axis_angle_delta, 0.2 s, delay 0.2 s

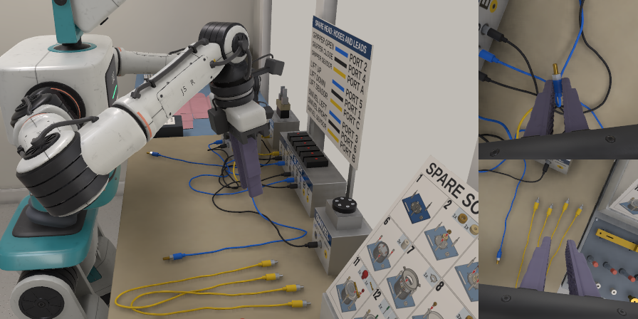R 406 -351 1099, 19 5 -98, 25 -97 0, 23. L 475 38 912, 5 -7 -100, -80 -60 0, 12. Base. Camera 270 -1067 1497, 14 89 -43, 99 -15 1

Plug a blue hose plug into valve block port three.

right position: 0.0 0.0 0.0
left position: 2.9 2.8 0.0; rotation: 0.00 -0.02 1.00 17.4; gripper: 0.0
base: 0.0 0.0 0.0
